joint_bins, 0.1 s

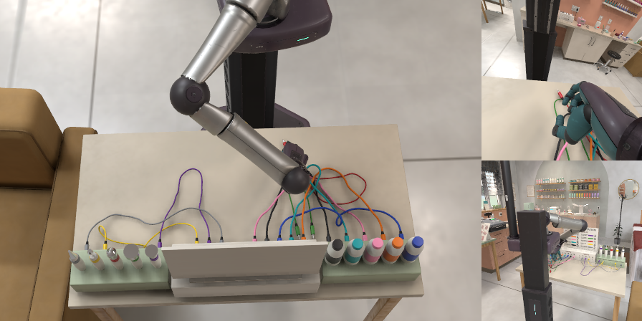R joints 45 105 60 86 112 -86 79, 356 -16 883, -22 -26 -94, -81 58 3, 12, tips 17 28 106, 17 67 107, 7 43 74, -10 40 66, -22 39 59. Torso joints 920. Base. Camera 1149 -285 2581, -44 8 -90, 22 98 -1

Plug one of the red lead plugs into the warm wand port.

135 132 126 134 127 141 146 32 128 128 128 128 128 128 128 128 128 128 128 128 128 128 128 128 128 128 128
